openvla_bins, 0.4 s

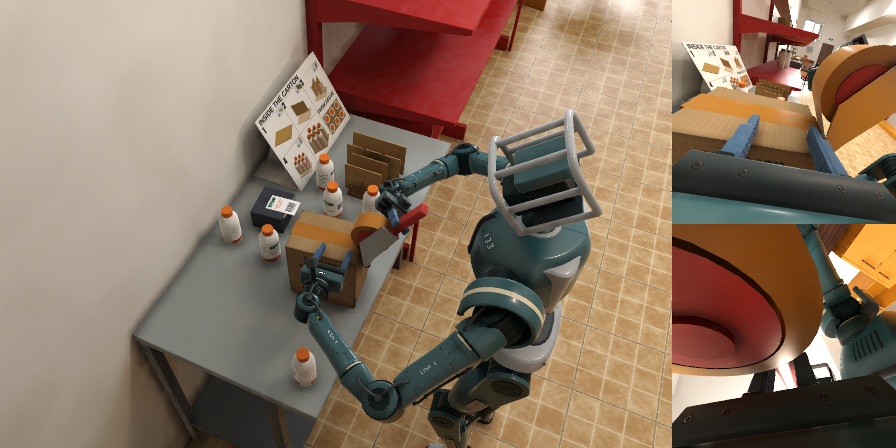R 164 6 1541, 3 43 -90, 77 56 30, 23. L 0 75 1643, 34 -64 69, 94 26 -22, 66. Base. Camera 2432, -1 -63 -78

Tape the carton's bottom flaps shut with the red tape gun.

154 102 124 128 125 130 1 128 119 109 116 121 127 165 128 128 128
